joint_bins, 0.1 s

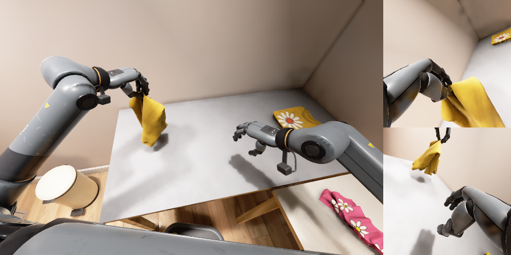R joints -6 65 -1 131 -108 52 172, 422 -152 965, 15 14 -98, 73 66 20, 52, tips 17 12 123, 27 81 125, 6 81 124, -16 82 121. L joints 5 57 5 137 59 -64 14, 527 231 1076, 30 -17 -94, -82 45 -34, 0, tips 17 -42 121, 24 -58 124, 6 -59 124, -13 -55 121. Torso joints 658. Base. Camera 126 8 1407, 62 7 -78, 11 -99 0

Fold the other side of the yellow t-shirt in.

128 128 128 128 128 128 128 138 128 128 128 128 128 128 128 128 128 128 128 128 125 128 129 129 122 127 134 0 128 128 128 128 128 128 128 128 128 128 128 128 128 128 128 128
